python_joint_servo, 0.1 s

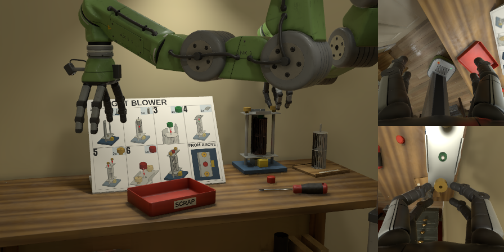R joints 29 29 29 60 102 158 105, 532 -484 1082, -7 -13 -99, 89 -45 0, 36, tips 18 -26 147, 18 26 147, -18 25 146, -18 -25 146. L joints 11 -8 88 35 117 152 -138, 516 279 1113, 0 0 -100, 45 -89 0, 126, tips 18 74 147, 18 -74 147, -18 -74 147, -18 74 147. Torso joints 848. Base. Camera -372 916 1298, 68 -71 -18, -72 -69 0
right.servo_j([0.499, 0.498, 0.504, 1.043, 1.775, 2.759, 1.838])
right.gripper.move(0.036)
right.move_thumb(0.018, -0.026, 0.147)
right.move_index(0.018, 0.026, 0.147)
right.move_middle(-0.018, 0.025, 0.146)
right.move_ring(-0.018, -0.025, 0.146)
left.servo_j([0.190, -0.142, 1.533, 0.604, 2.036, 2.653, -2.405])
left.gripper.move(0.126)
left.move_thumb(0.018, 0.074, 0.147)
left.move_index(0.018, -0.074, 0.147)
left.move_middle(-0.018, -0.074, 0.147)
left.move_ring(-0.018, 0.074, 0.147)
torso.move(0.848)
base.move(0.000, 0.000, 0.000)

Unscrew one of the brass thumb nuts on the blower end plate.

right.servo_j([0.501, 0.464, 0.661, 0.853, 1.795, 2.752, 2.343])
right.move_thumb(0.018, -0.027, 0.147)
right.move_ring(-0.018, -0.025, 0.147)
